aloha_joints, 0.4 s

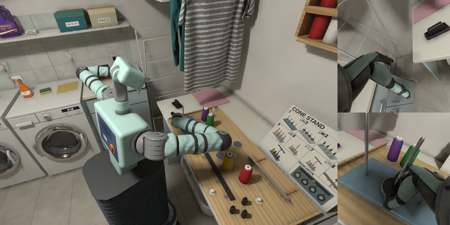R joints 79 44 -82 128 61 -104 165, 438 -22 44, 13 40 -91, 95 -32 0, 32, tips 13 9 93, 14 70 92, 5 37 53. L joints 99 126 -96 134 88 -65 77, 382 442 159, 0 0 -100, -94 -34 0, 81, tips 13 10 103, 18 -89 104, 3 -90 105. Torso joints 230. Base. Camera -172 -702 861, 45 66 -60, 80 -60 -6
[1.723, 2.191, -1.672, 2.341, 1.529, -1.142, 1.346, 1.00, 0.013, 0.010, 0.103, 0.018, -0.089, 0.104, 0.003, -0.090, 0.105, 1.370, 0.768, -1.422, 2.241, 1.073, -1.808, 2.881, 0.40, 0.013, 0.009, 0.093, 0.014, 0.070, 0.092, 0.005, 0.037, 0.053, 0.230, 0.000, 0.000, 0.000]

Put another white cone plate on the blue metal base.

[1.725, 2.192, -1.669, 2.340, 1.534, -1.145, 1.344, 1.00, 0.013, 0.010, 0.103, 0.018, -0.089, 0.104, 0.003, -0.089, 0.105, 1.332, 0.764, -1.407, 2.235, 1.047, -1.813, 2.863, 0.21, 0.014, 0.027, 0.088, 0.016, 0.052, 0.087, 0.005, 0.037, 0.053, 0.229, 0.000, 0.000, 0.000]
